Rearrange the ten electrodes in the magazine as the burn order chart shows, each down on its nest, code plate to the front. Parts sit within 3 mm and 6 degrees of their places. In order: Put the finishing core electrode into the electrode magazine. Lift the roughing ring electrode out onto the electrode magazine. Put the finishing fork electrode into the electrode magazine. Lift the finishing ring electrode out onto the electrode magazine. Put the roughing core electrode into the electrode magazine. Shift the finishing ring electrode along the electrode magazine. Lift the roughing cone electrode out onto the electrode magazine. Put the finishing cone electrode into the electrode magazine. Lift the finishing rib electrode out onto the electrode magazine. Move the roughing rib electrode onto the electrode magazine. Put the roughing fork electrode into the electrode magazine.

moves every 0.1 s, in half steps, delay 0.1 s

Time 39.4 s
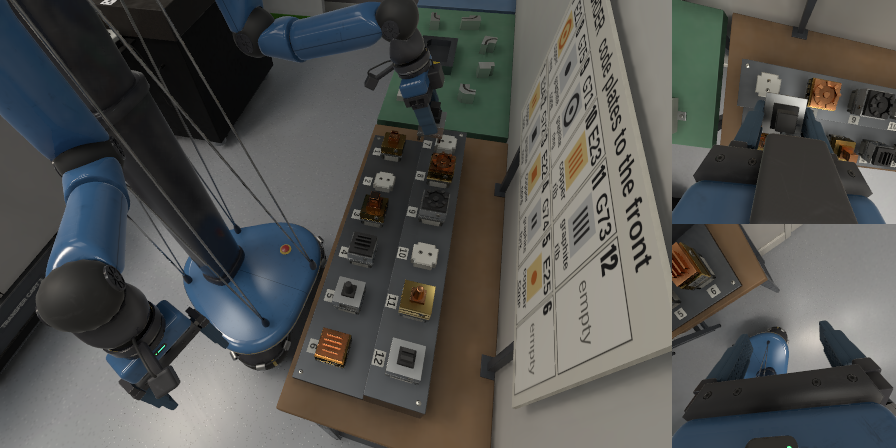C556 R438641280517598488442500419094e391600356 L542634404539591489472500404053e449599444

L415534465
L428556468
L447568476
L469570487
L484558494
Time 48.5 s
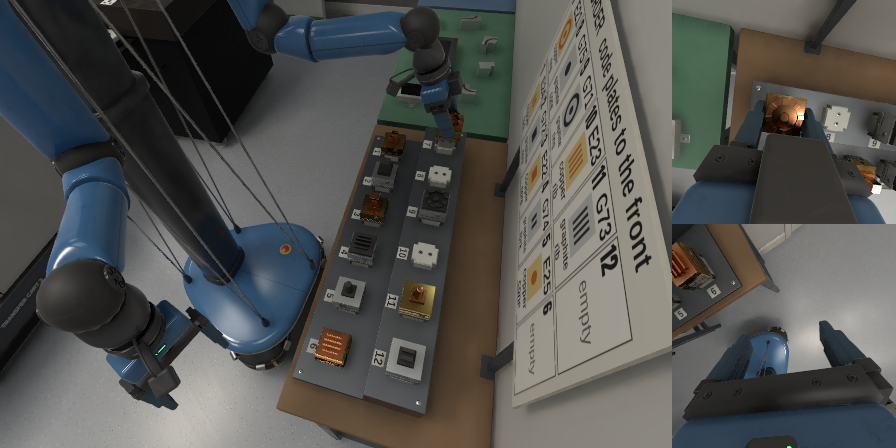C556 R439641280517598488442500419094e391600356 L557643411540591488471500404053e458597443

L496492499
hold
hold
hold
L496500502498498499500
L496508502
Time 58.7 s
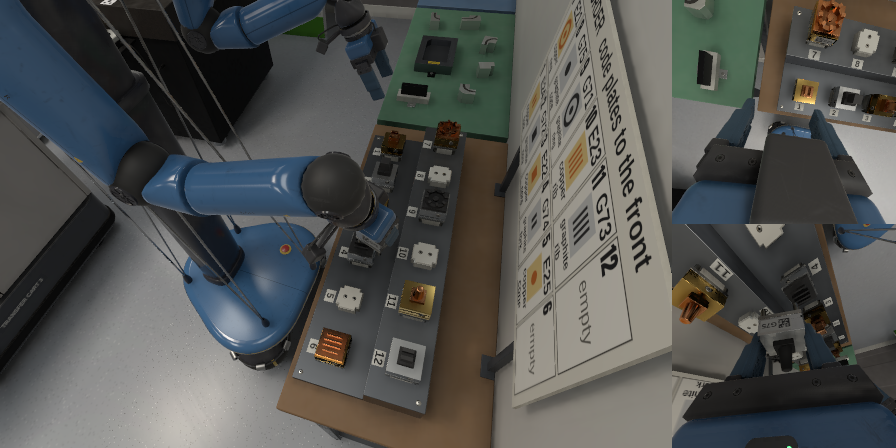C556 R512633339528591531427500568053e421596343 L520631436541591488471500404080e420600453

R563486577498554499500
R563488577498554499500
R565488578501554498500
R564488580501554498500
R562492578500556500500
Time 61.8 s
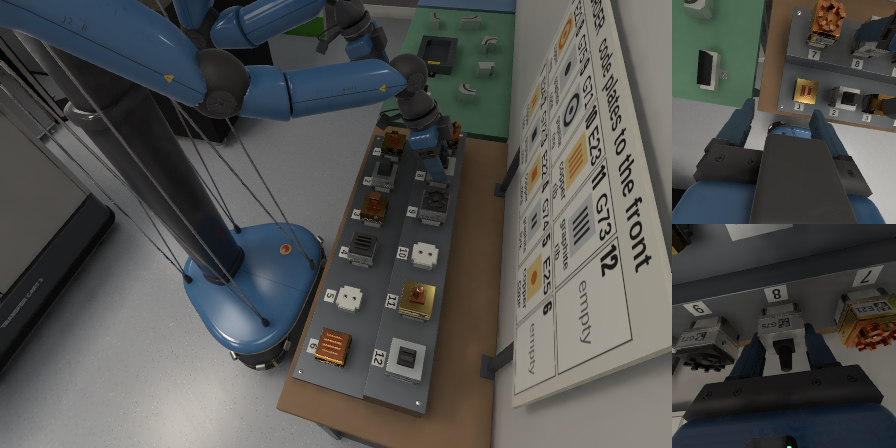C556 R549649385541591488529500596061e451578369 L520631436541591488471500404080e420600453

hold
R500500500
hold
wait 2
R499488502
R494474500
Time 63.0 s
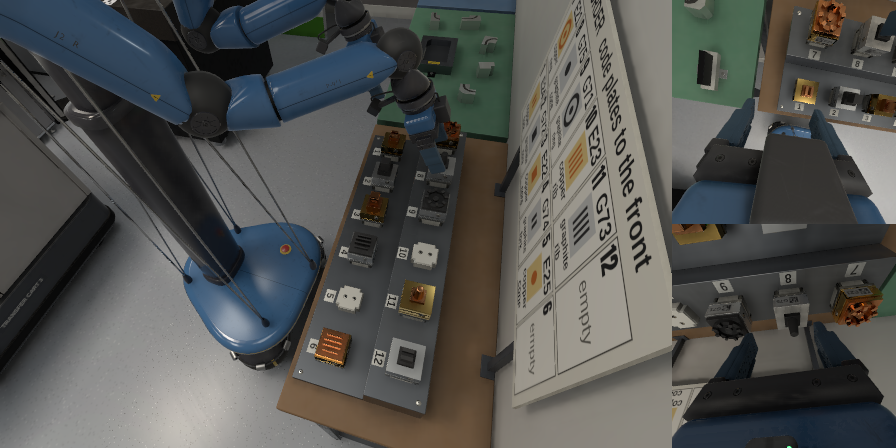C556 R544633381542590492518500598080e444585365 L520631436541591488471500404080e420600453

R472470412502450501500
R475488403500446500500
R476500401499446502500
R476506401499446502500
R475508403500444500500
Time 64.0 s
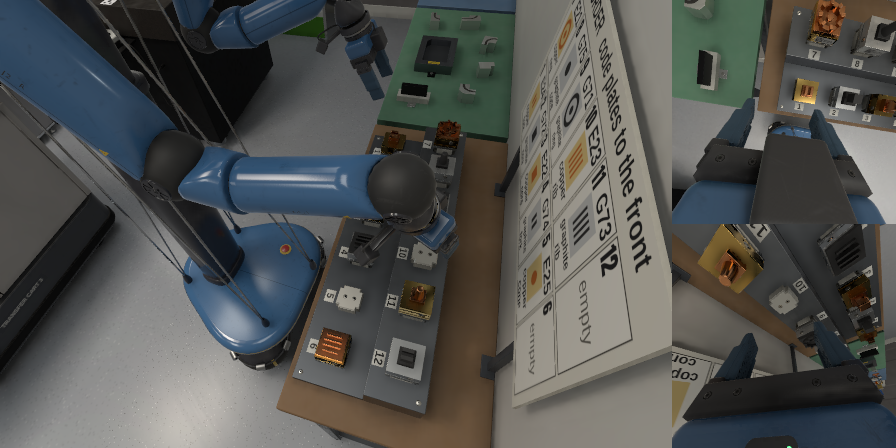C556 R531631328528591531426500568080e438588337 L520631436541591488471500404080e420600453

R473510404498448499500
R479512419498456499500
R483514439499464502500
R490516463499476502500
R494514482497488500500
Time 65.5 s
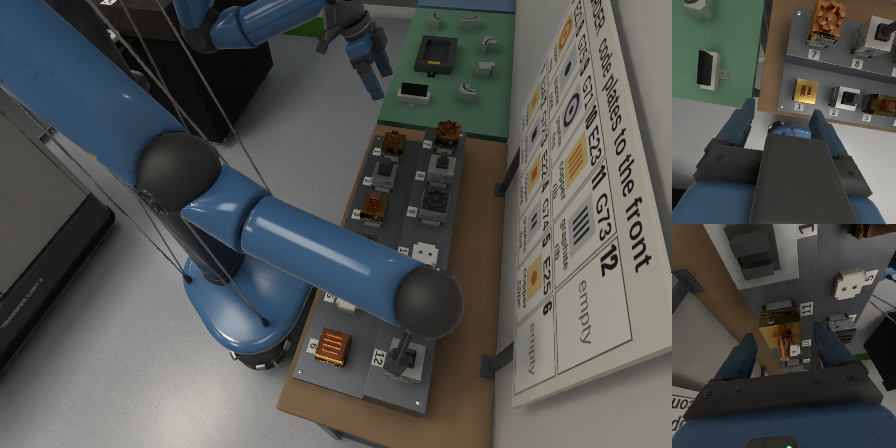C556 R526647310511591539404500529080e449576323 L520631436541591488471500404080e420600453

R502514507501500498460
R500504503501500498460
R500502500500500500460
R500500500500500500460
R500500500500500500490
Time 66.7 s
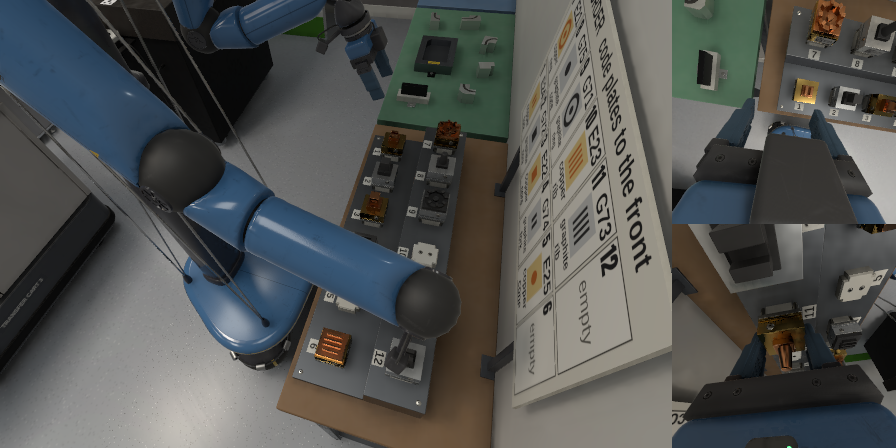C556 R526649311512591540404500529053e450576323 L520631436541591488471500404080e420600453

R497476500499502502500
R499458502500506500500
R496448502500512500500
R490452502500530500500
R488466505501546498500
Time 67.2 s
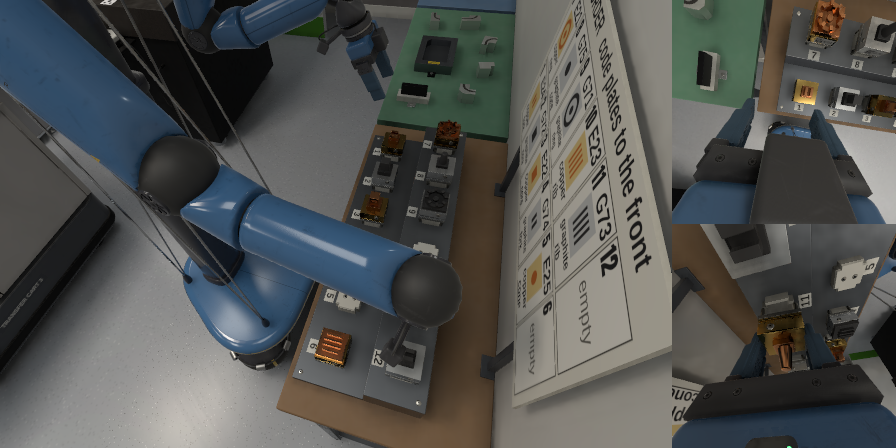C556 R526641311514592537407500536053e447579325 L520631436541591488471500404080e420600453

R486482507501556498500
R488490505500558500500
R485496506500558500500
R485498506501558498500
R485500506501558498500
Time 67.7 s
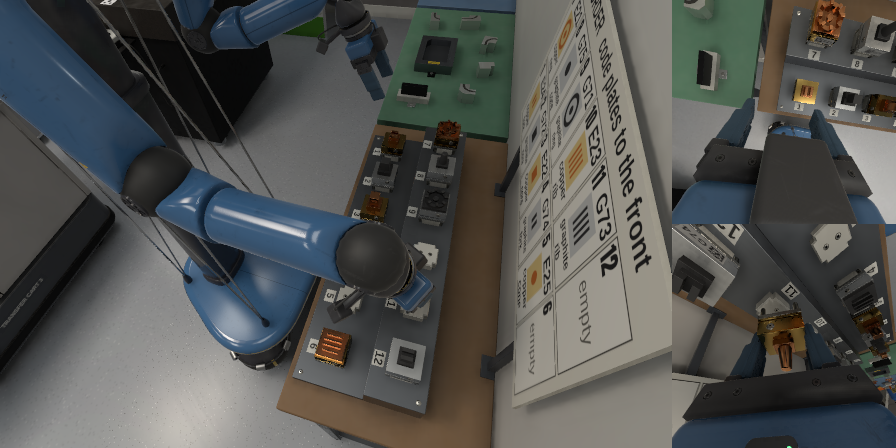C556 R522639312532591525439500579053e433590332 L520631436541591488471500404080e420600453

R483500504500558500500
R481502505500558500500
R482502503500558500500
R482502503500558500500
R482500503500558500500
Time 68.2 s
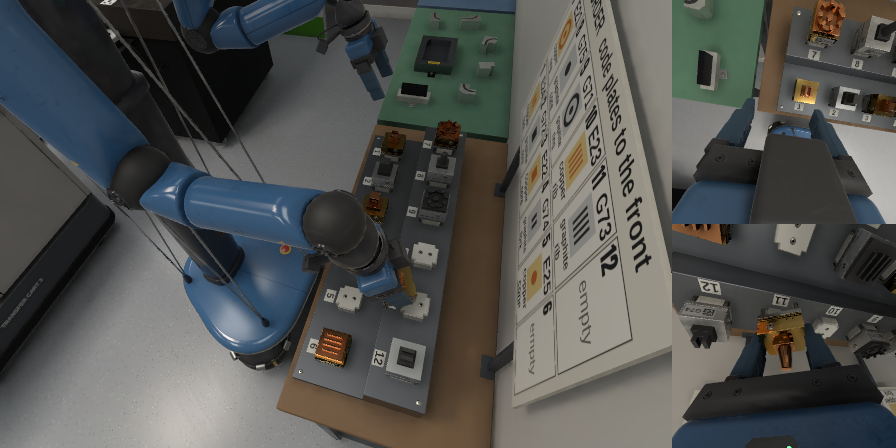C556 R518640313540591504491500600053e421596340 L520631436541591488471500404080e420600453

R479502503501558498500
R478502505500558497500
R478502505498558499500
R478500505500558500500
R478500505500560500500
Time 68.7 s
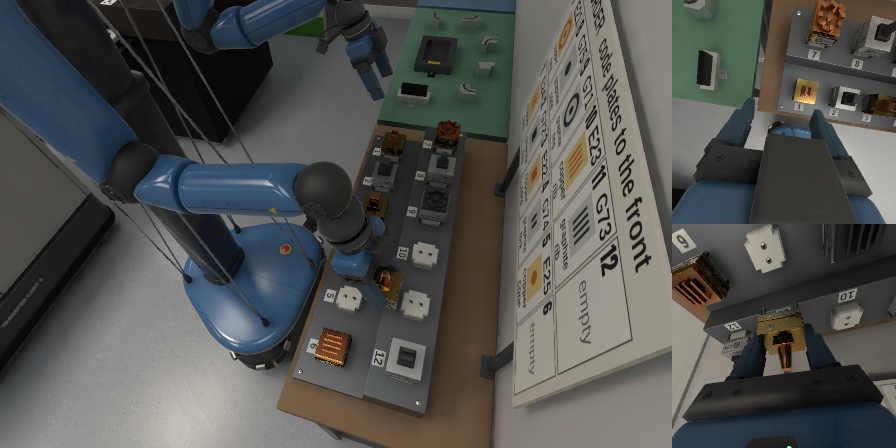C556 R512642314536591481545500589053e414598345 L520631436541591488471500404080e420600453

R478502505500560500500
R476502506501558498500
R476502506501558498500
R475502508500558500500
R475502508498558499500
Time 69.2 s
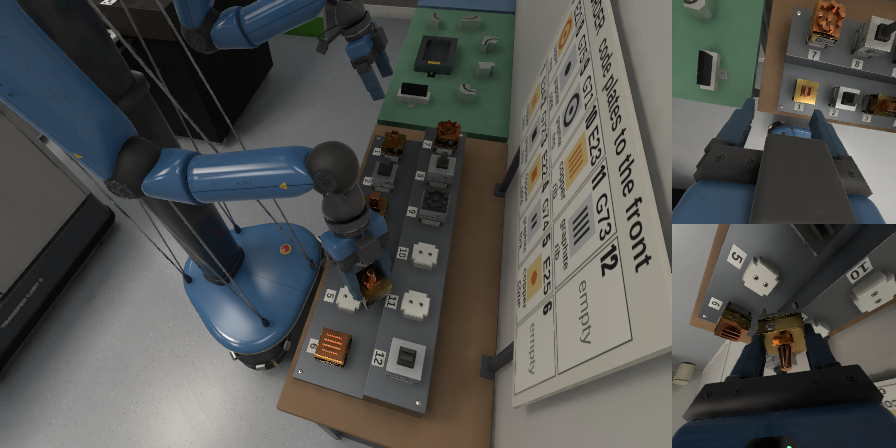C556 R506644315520591465586500551053e415598348 L520631436541591488471500404080e420600453

R475504508498558499500
R475504508500558500500
R474508509500558500500
R475516511500558500500
R478524510500550500500
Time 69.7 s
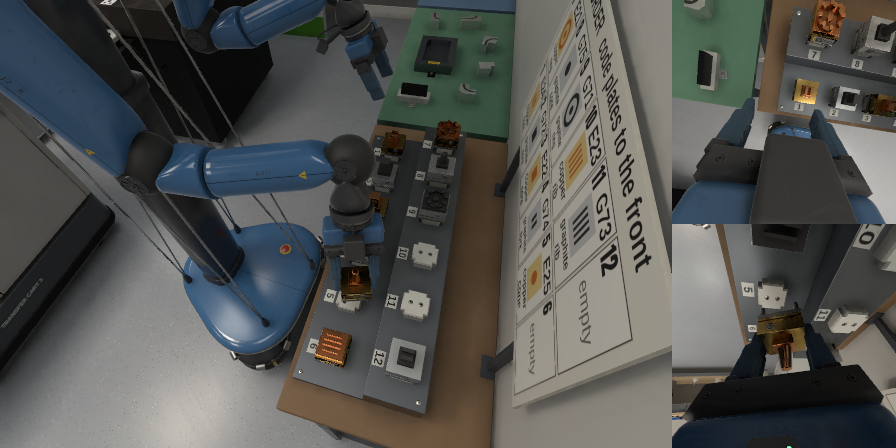C556 R499648317499591459600500497053e420597349 L520631436541591488471500404080e420600453

R482530509500540500500
R489526507498524499500
R495520503498510499500
hold
R499498502
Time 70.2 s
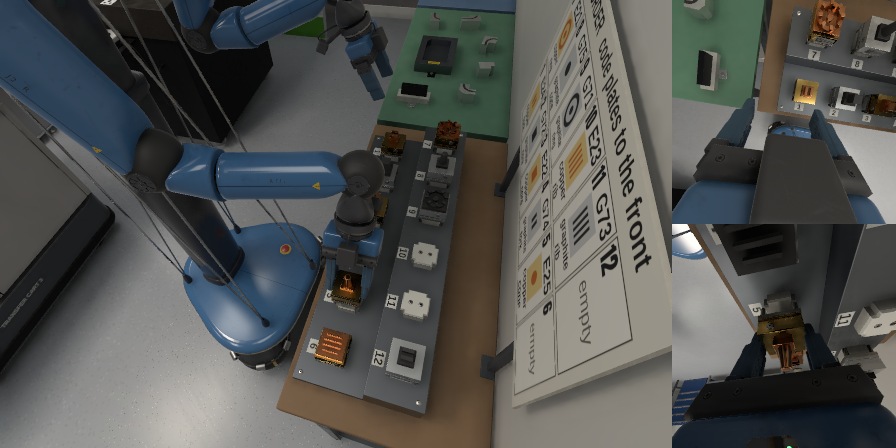C556 R496656318488591461596500471053e423596348 L520631436541591488471500404080e420600453

R499494502500500500500
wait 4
R500494503
hold
hold
hold
R499500502
R499508502
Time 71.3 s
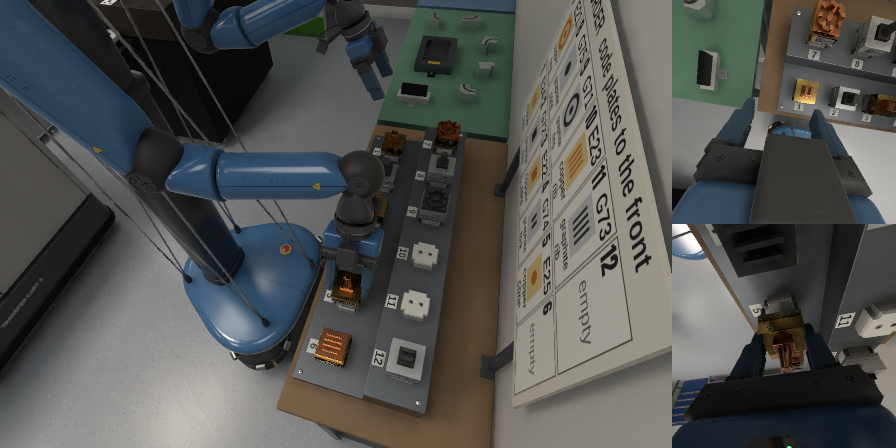C556 R496656319488591461596500471053e423596348 L520631436541591488471500404080e420600453

R499512502
R500514500
R502512501
R500512503
R500506503
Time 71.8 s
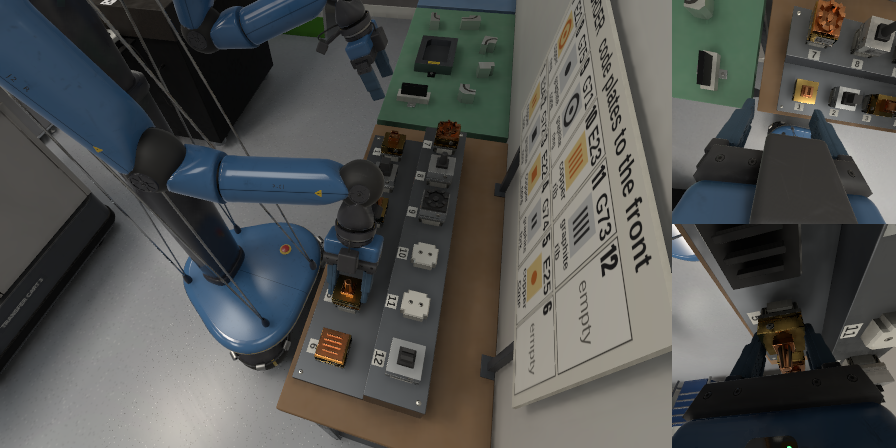C556 R496661318488591461596500471053e424596348 L520631436541591488471500404080e420600453

R499502502
hold
hold
R499498502500500500527
hold
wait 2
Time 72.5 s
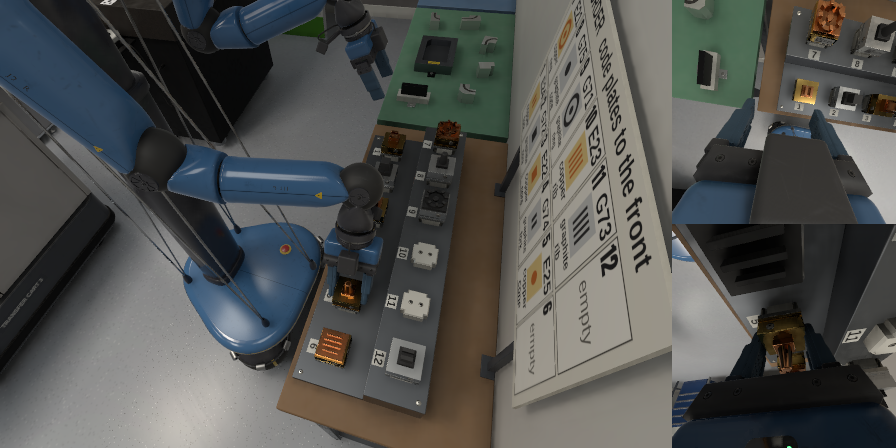C556 R496662318488591461596500471053e424595348 L520631436541591488471500404080e420600453

hold
hold
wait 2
R500498500
R500496500
R500488503
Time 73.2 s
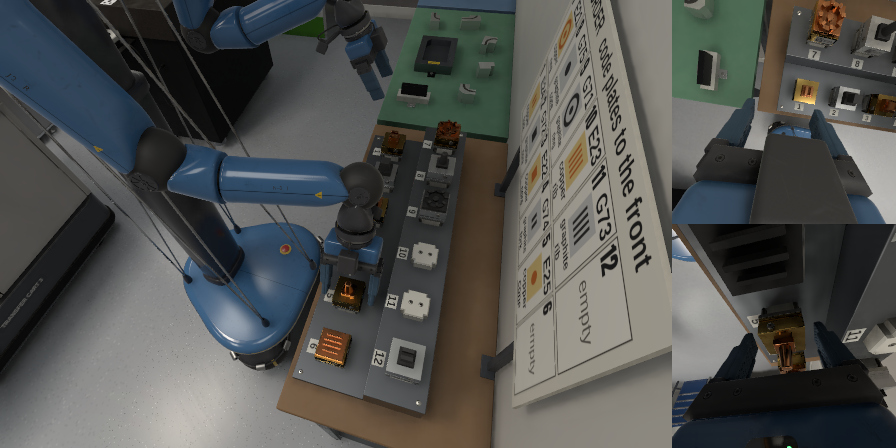C556 R496662319488591461596500471080e424595348 L520631436541591488471500404080e420600453

R499478504500498500500
R500462503500492500500
R500448500500486500500
R492446491500470500500
R487454478500454500500
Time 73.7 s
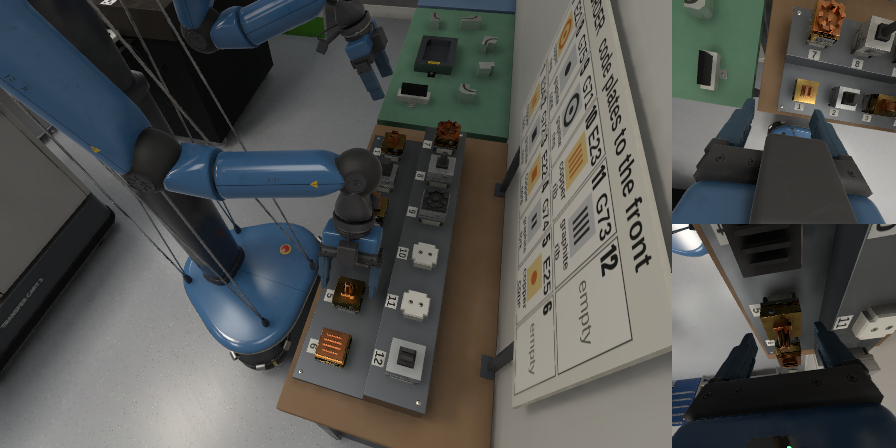C556 R496652319492591460598500480080e420597349 L520631436541591488471500404080e420600453

R485468472500446500500
R483482467499442502500
R481490466499442502500
R484494466500442500500
R483498467500442500500
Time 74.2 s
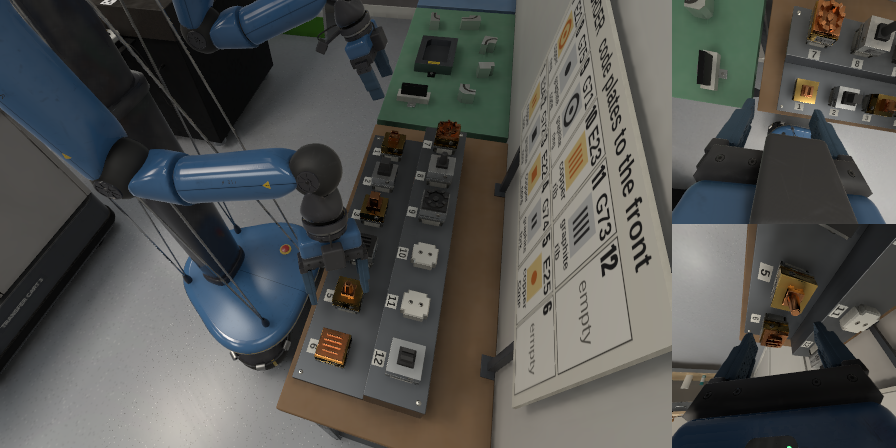C556 R492646311513591462595500532080e405600349 L520631436541591488471500404080e420600453

R482500469500444500500
R482500469500442500500
R483500467500442500500
R482500469498442499500
R482504469497444500500
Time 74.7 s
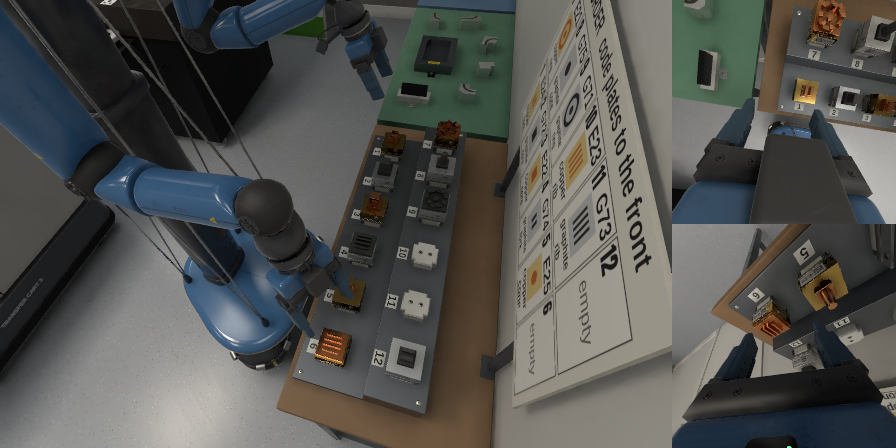C556 R488645303530592473568499574080e397601350 L520631436541591488471500404080e420600453

R485508472499450502500
R487510478500458500500
R493512486500472500500
R498512493499486502500
R500506497500494500500
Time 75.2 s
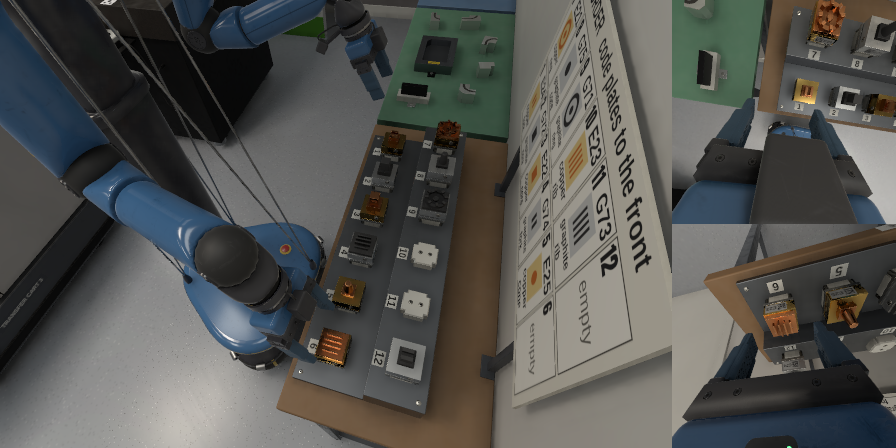C556 R484648296539591488531500595080e396601350 L520631436541591488471500404080e420600453

R498500499500498500500
hold
R500500500
R500502500
R506512500
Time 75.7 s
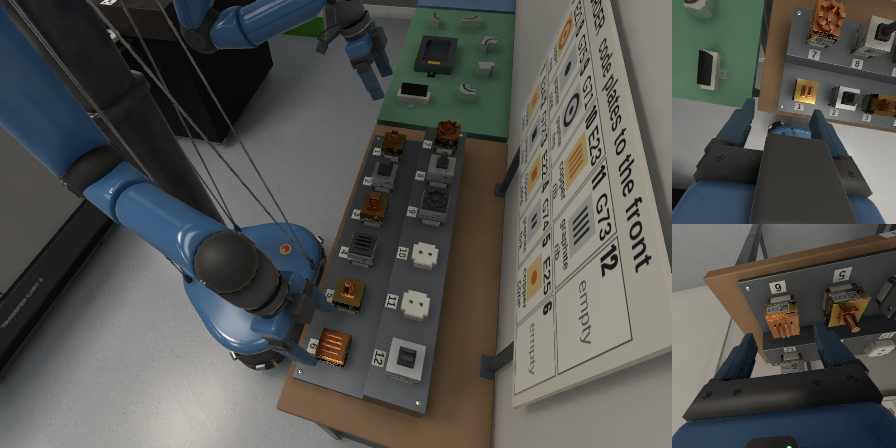C556 R484649296539591488528500596080e396601349 L520631436541591488471500404080e420600453

R511524496
R519544493
R524556494
R519546495
R511528496500500500460
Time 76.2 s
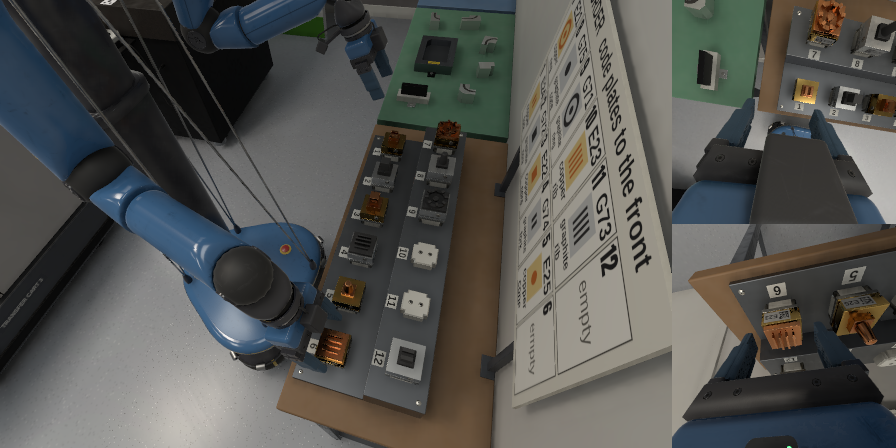C556 R488659294539591489528500596080e400600347 L520631436541591488471500404080e420600453

R505512497500500500460
R503504500500500500460
hold
R500500500500500500460
R500500500500500500460
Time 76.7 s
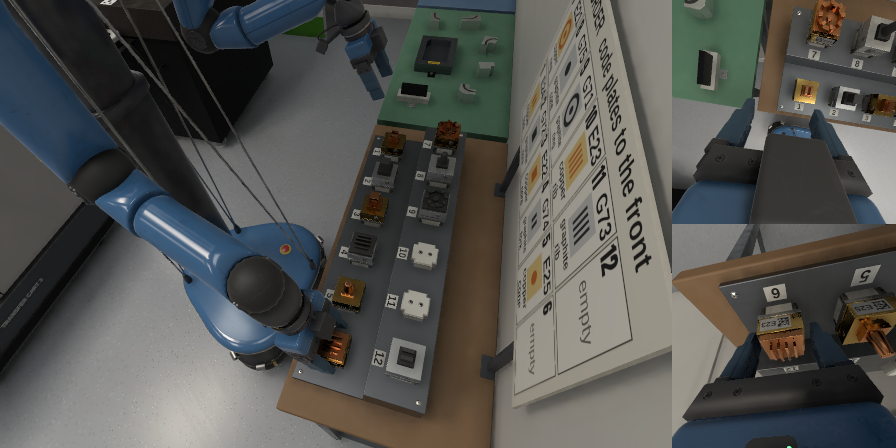C556 R490662294539591489528500596063e401600346 L520631436541591488471500404080e420600453

R500500500500500500460
R500500500500500500490
R500500500500500500490
R500500500500500500490
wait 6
R500492500
R500478500
R502448501
R506422505
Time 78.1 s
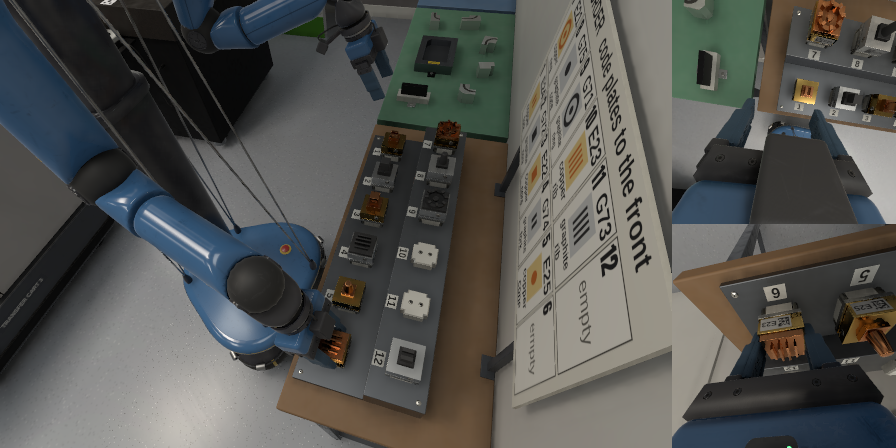C556 R490661294538592489529500596053e401600346 L520631436541591488471500404080e420600453

R519410518
R535406532
R555426549
R569452561
R575472569
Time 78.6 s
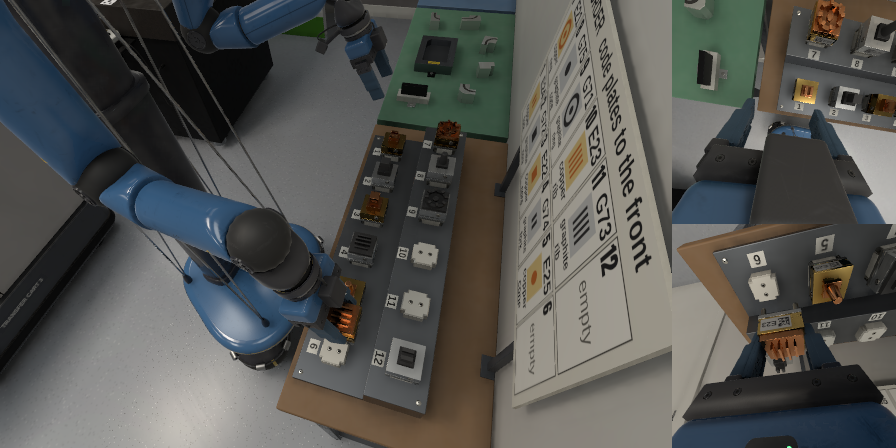C556 R497641301538592489529500596053e405600345 L520631436541591488471500404080e420600453

R577484570500500497500
R576490572
R576490572
R574492570
R573494569
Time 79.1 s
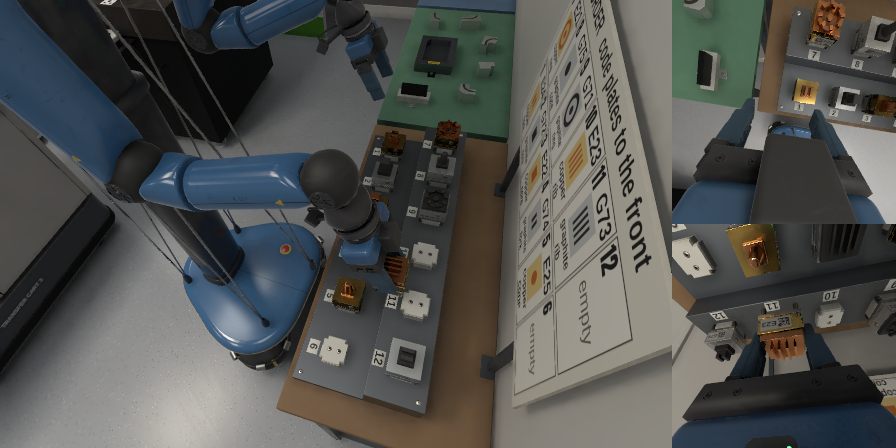C556 R520638322538592488529500596053e422596346 L520631436541591488471500404080e420600453

R565502563
R556508552
R533510533
R512508513
R500504503
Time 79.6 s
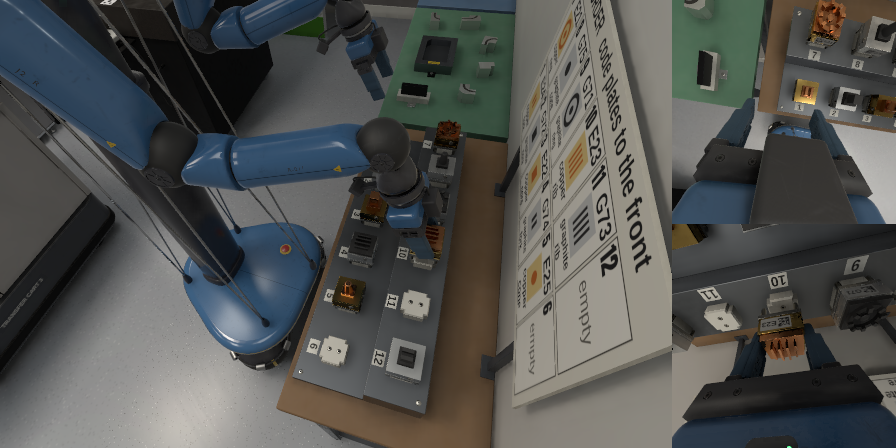C556 R534641335538592488529500596053e431593348 L520631436541591488471500404080e420600453

hold
hold
hold
hold
hold
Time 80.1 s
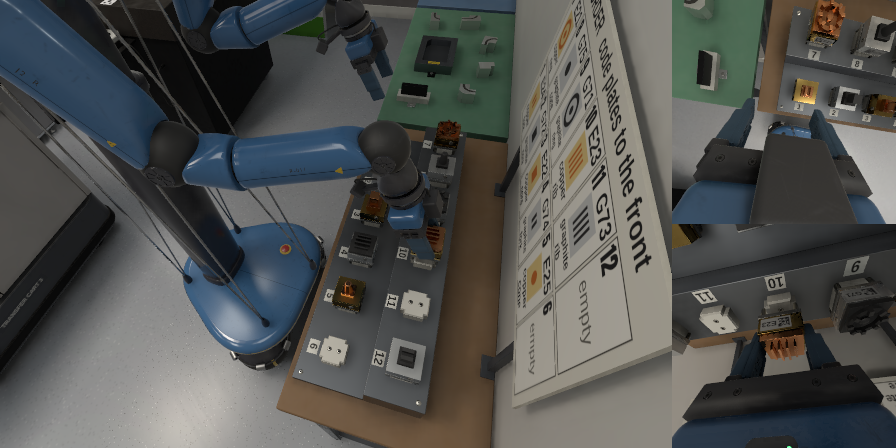C556 R534643335539591488529500596053e432592348 L520631436541591488471500404080e420600453

hold
R497492500
hold
R497492503
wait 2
R497500500
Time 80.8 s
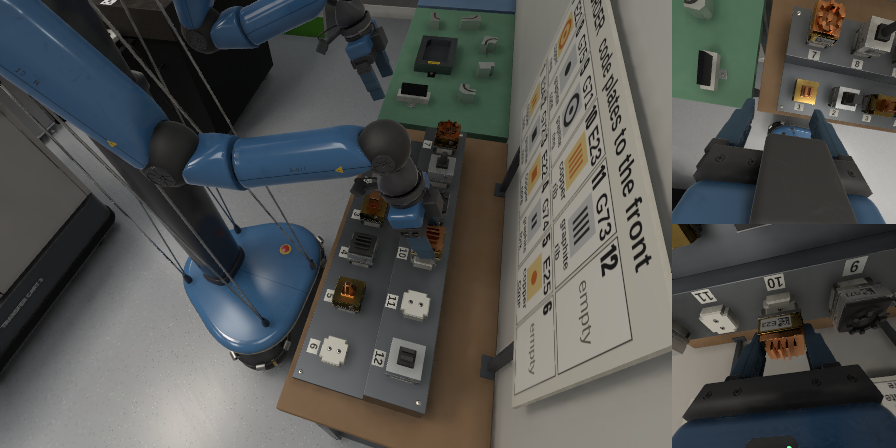C556 R534642335539591488529500596053e432592348 L520631436541591488471500404080e420600453

R497508500
R497512500
R497512500
R497512500
R496512502
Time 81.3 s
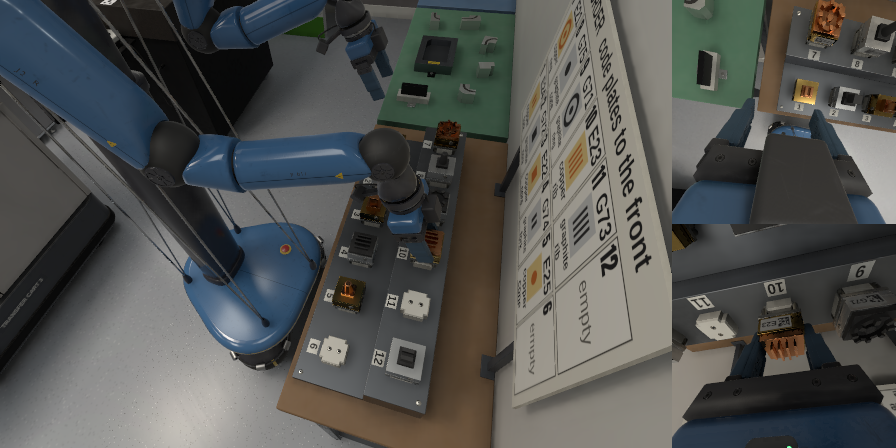C556 R534647335539591488529500596053e432593348 L520631436541591488471500404080e420600453

R497506503
R499500502
R497496500
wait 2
R499500502500500500527
R499498502
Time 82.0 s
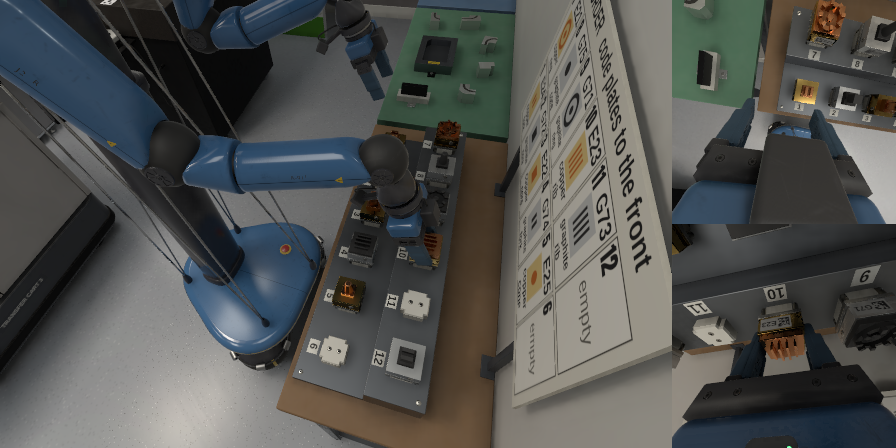C556 R534649335539591488529500596053e431593348 L520631436541591488471500404080e420600453

hold
hold
hold
hold
hold
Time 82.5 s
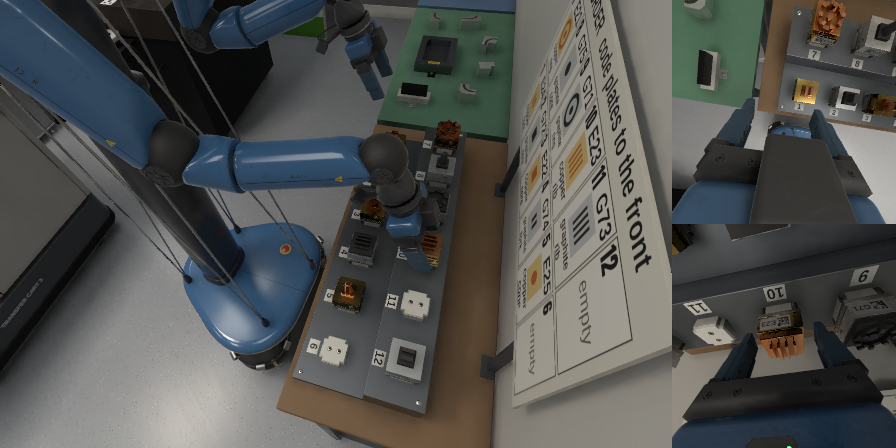C556 R534649335539591488529500596080e432593348 L520631436541591488471500404080e420600453

hold
hold
hold
R498502499
hold
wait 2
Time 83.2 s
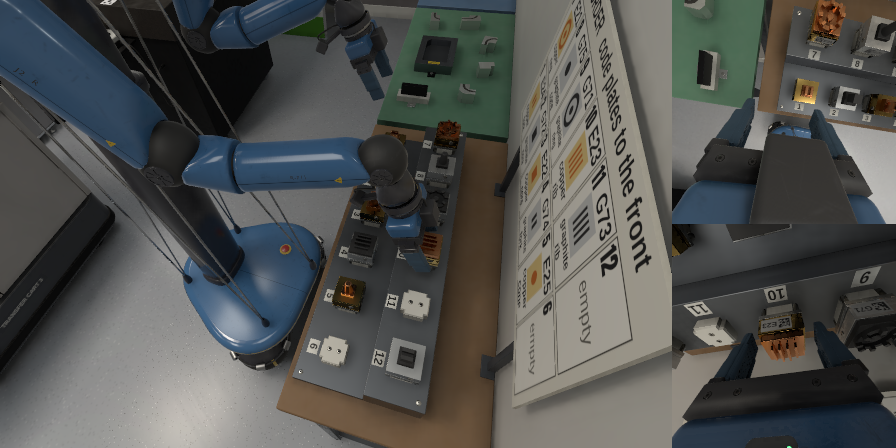C556 R534649335539591488529500596080e431593348 L520631436541591488471500404080e420600453

R496490502
R489480504
R472474508
R454470514
R432478521
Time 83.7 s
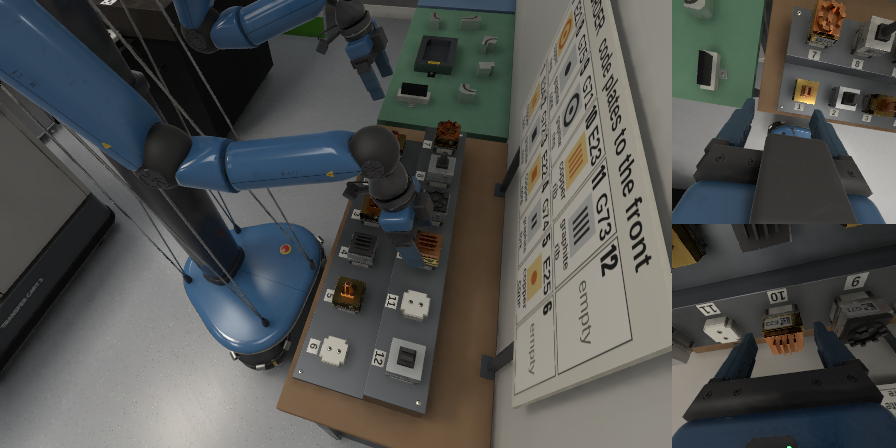C556 R530645337539591488529500596080e428594349 L520631436541591488471500404080e420600453

R414492527
R406506528
R407512526
R420518524
R436522520
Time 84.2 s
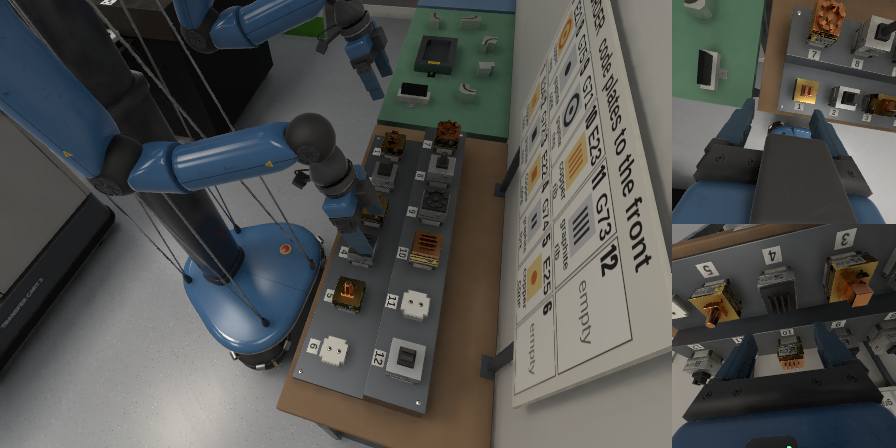C556 R504645344539591488529500596080e402600351 L520631436541591488471500404080e420600453

R461522512
R482518506
R493512502
hold
hold
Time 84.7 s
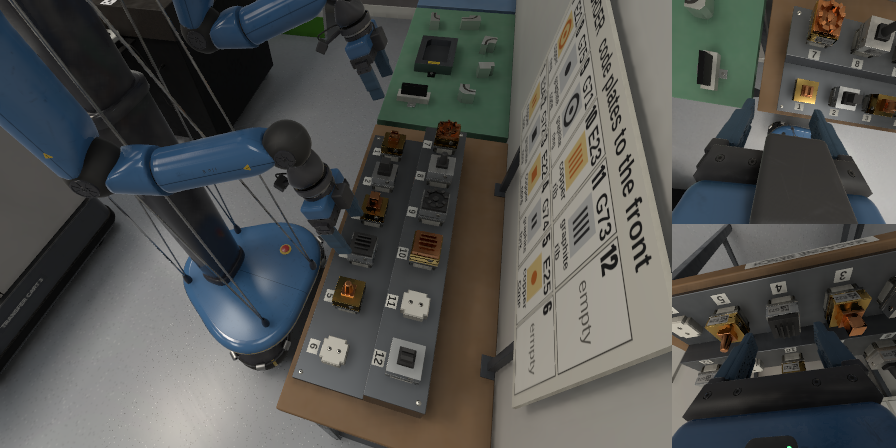C556 R499649346539591488529500596080e396601351 L520631436541591488471500404080e420600453

hold
R506510500
R513526497
R519544493
R525554492
R521546494
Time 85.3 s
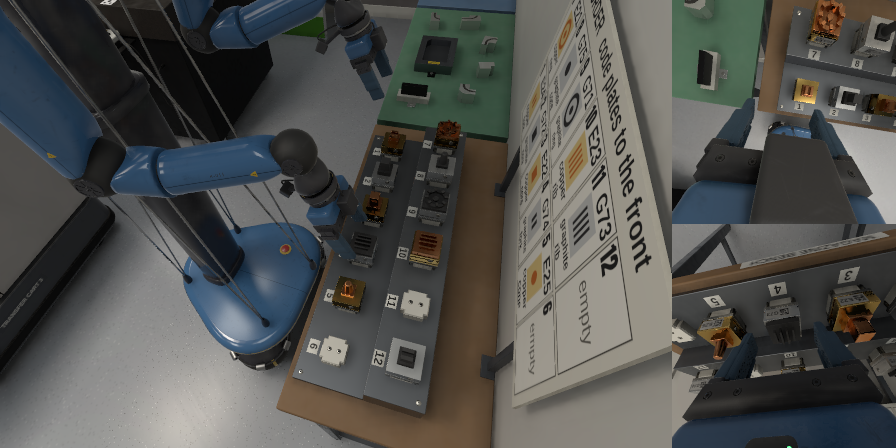C556 R501655345539591488529500596080e398600351 L520631436541591488471500404080e420600453

R511528496500500500460
R504514498500500500460
R503504500498500499460
R500500500498500499460
R499500502500500500460
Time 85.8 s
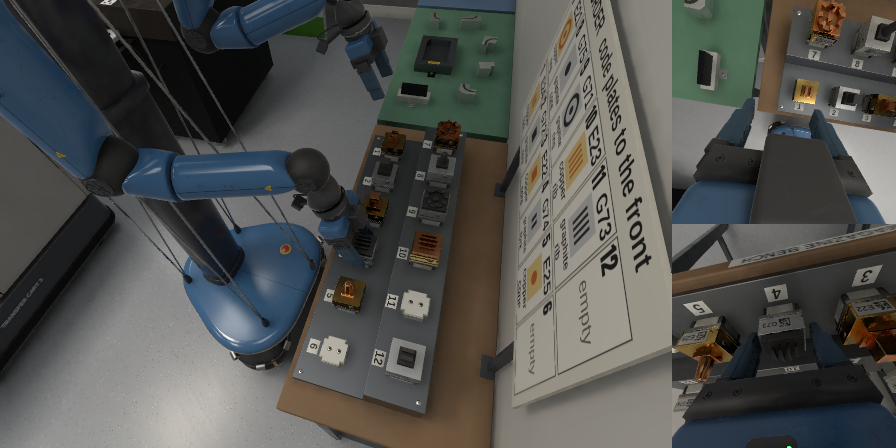C556 R505662344539591488529500596061e402600351 L520631436541591488471500404080e420600453

R500500500500500500490
R500500500500500500490
R500500500500500500490
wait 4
R500490500
R500478500
R501454498
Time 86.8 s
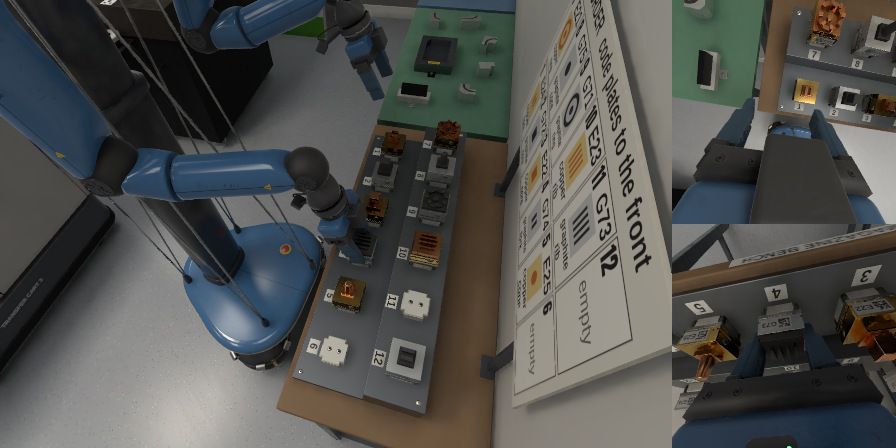C556 R505661344539591488529500596053e402600351 L520631436541591488471500404080e420600453

R503434497
R507414488
R516408474
R530420455
R542438438500500500500
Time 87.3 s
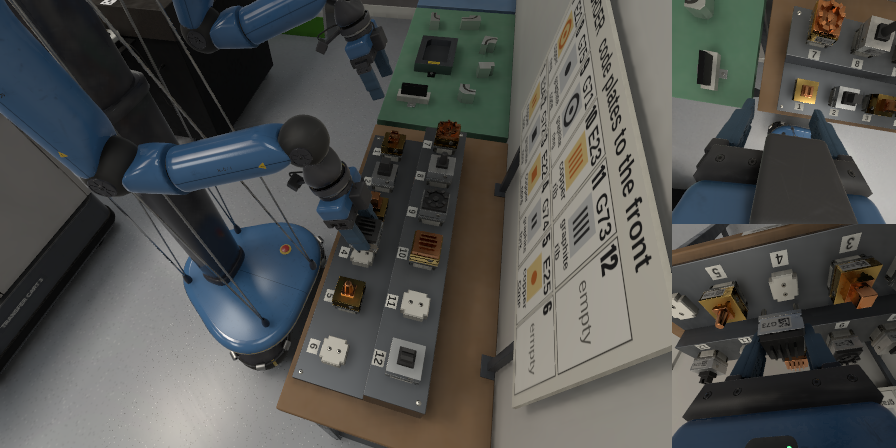C556 R507641340539591488529500596053e404600351 L520631436541591488471500404080e420600453

R549460426
R551480420
R552496416
R550508419
R540522437
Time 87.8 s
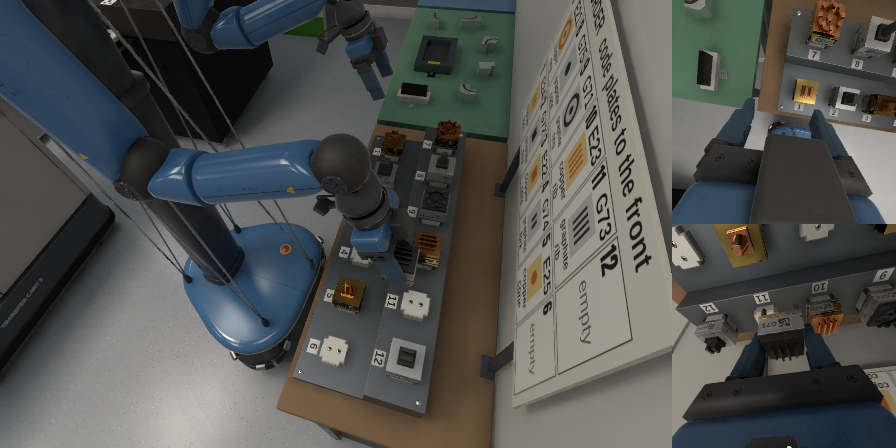C556 R521635319539591488529500596053e420597345 L520631436541591488471500404080e420600453

R529530454
R515528476
R504520493
hold
hold
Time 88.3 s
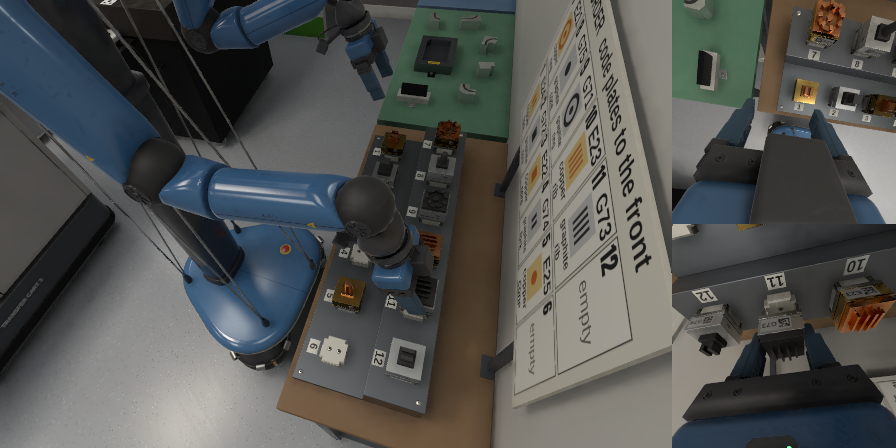C556 R527643310539591488529500596053e427594341 L520631436541591488471500404080e420600453

R499498502
hold
hold
R499502502
R499510502
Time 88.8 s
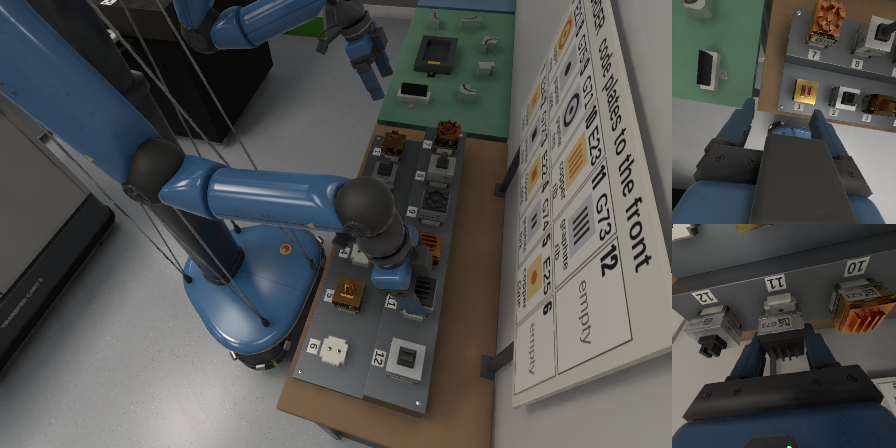C556 R527643310539591488529500596053e427594341 L520631436541591488471500404080e420600453

R499516502
R499516502
R497516500
R497514500
R499510502
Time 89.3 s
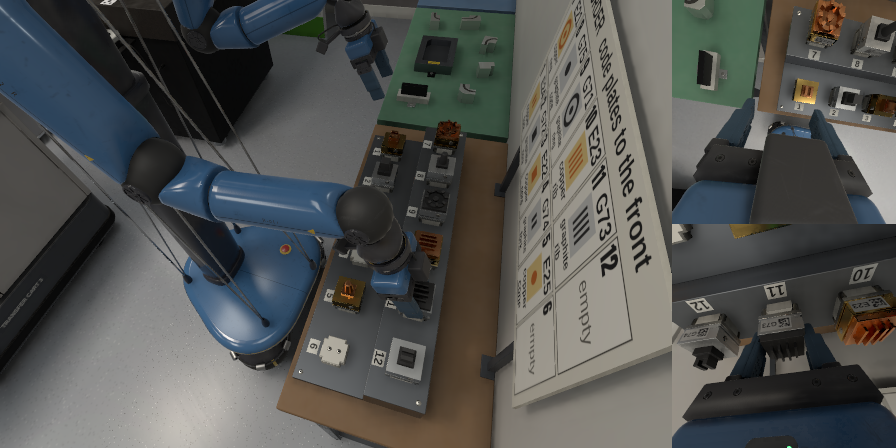C556 R527648310539591488529500596053e427594341 L520631436541591488471500404080e420600453

R499506502
hold
hold
hold
R500502500502500501527
R500500500
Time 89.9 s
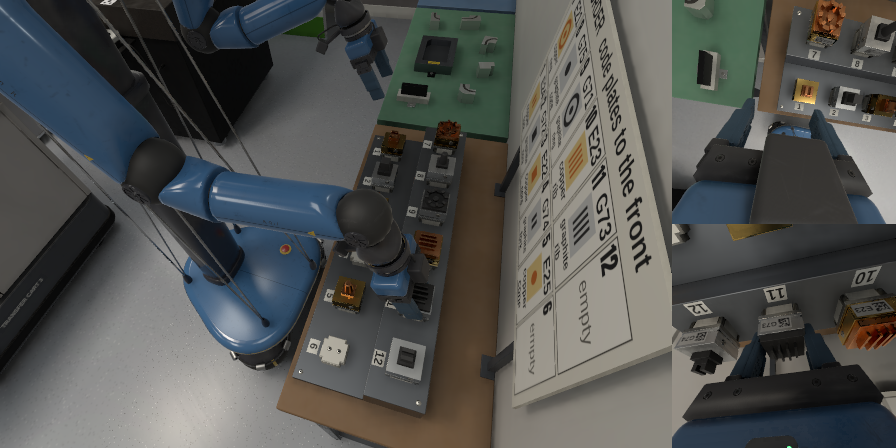C556 R527649310539591488529500596053e427594341 L520631436541591488471500404080e420600453

hold
hold
hold
hold
hold
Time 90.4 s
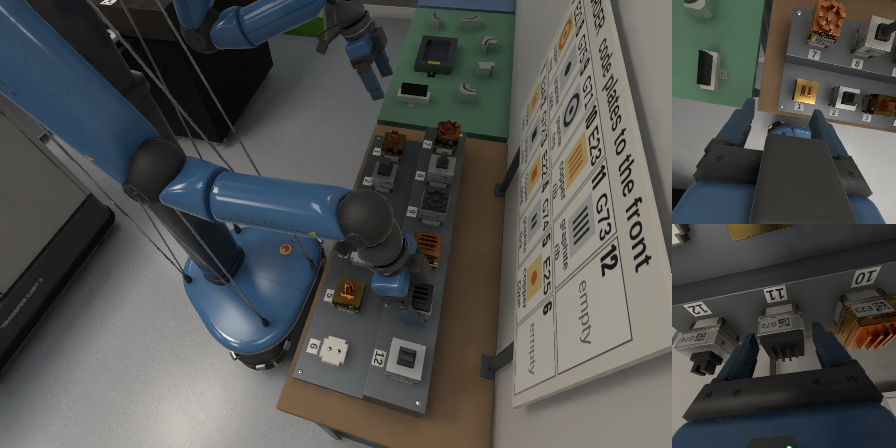C556 R527649310539591488529500596080e427594341 L520631436541591488471500404080e420600453

hold
R496490502
R490478502
R480458502
R470442498
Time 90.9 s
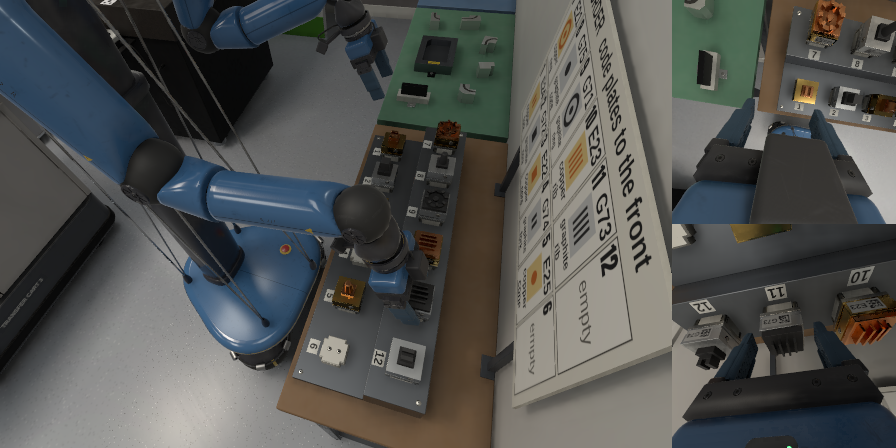C556 R525646310539591488529500596080e426594341 L520631436541591488471500404080e420600453

R466436482
R463442463
R468462439
R473486420
R481504416
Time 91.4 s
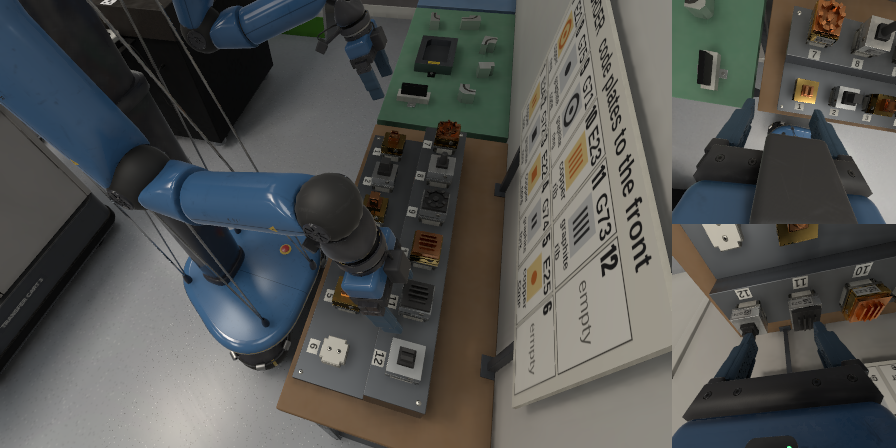C556 R516632300539591489529500596080e422596340 L520631436541591488471500404080e420600453

R485514427
R492516454
R497516479
R501508493
hold
